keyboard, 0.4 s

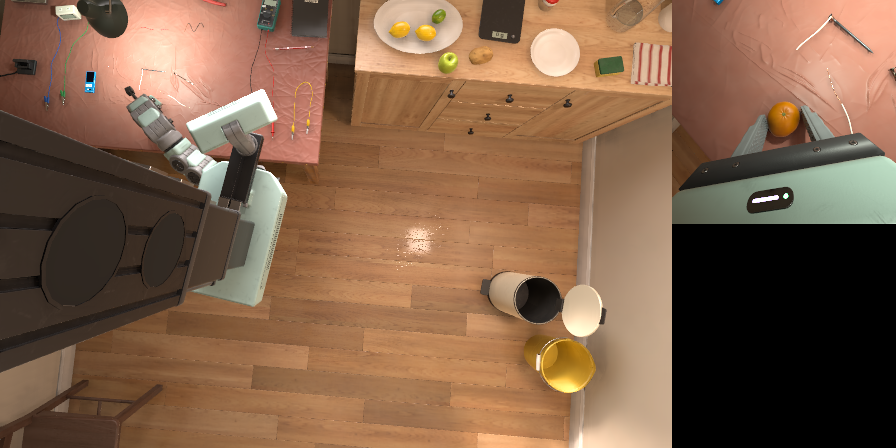R -767 1477 544, -34 90 27, 62 0 78, 58. Base. Camera 2251, 0 100 6, 100 0 0

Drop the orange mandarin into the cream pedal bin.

> r2 x44
